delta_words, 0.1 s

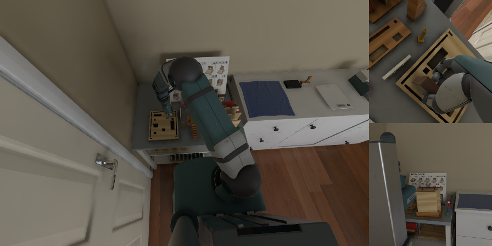R -106 796 551, -3 84 55, 10 55 -83, 13, tips 16 44 120, 23 72 100, 5 74 105. Base. Head -3 61. Camera 1651, 0 88 48, 100 0 0

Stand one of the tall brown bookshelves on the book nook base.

R right 1 down 4 away 1 tipaway 0 close 13t501510496i500498499m500498500 B500500500 E500500
